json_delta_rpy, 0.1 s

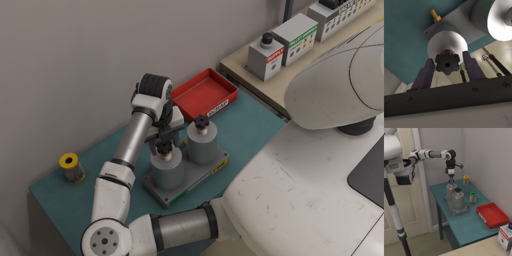R 601 15 206, 0 0 -100, -38 -93 1, 54. Base. Camera 63 400 1091, 46 -42 -78, -71 -70 -4

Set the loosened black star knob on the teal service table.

{"arm": {"position": {"x": -0.2, "y": -0.1, "z": -1.4}, "rotation": {"roll": 0.0, "pitch": 0.0, "yaw": -1.1}}}
